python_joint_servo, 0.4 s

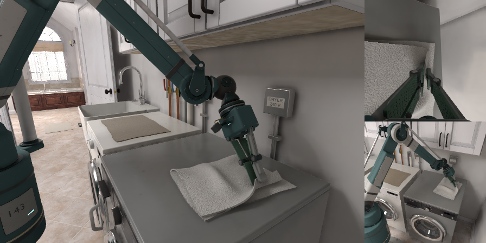R joints -16 38 135 -32 75 -17, 966 109 884, 39 -43 -82, 48 -66 58, 6. Torso joints 99. Camera 872 -458 1200, -23 94 -26, 97 24 -1
arm.servo_j([-0.284, 0.659, 2.351, -0.566, 1.315, -0.290])
arm.gripper.move(0.006)
torso.move(0.099)

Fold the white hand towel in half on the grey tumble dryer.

arm.servo_j([-0.289, 0.658, 2.353, -0.567, 1.317, -0.286])
arm.gripper.move(0.002)
